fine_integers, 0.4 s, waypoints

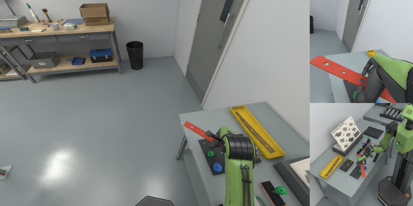R 438 -215 1036, 10 16 -98, 86 -51 0, 18, tips 16 23 107, 18 68 108, 7 45 62, -10 43 56. Base. Camera 128 14 1598, 66 11 -74, 17 -99 0
43830,-21510,103609,-26409,-15012,-2518,1791,1569,2324,10681,1762,6762,10763,654,4467,6234,-982,4326,5584,0,0,0

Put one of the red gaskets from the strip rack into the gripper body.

43838,-21558,103622,-26396,-15013,-2527,254,1669,2624,10581,1850,6177,10497,654,4469,6225,-982,4334,5587,7495,-683,-1910
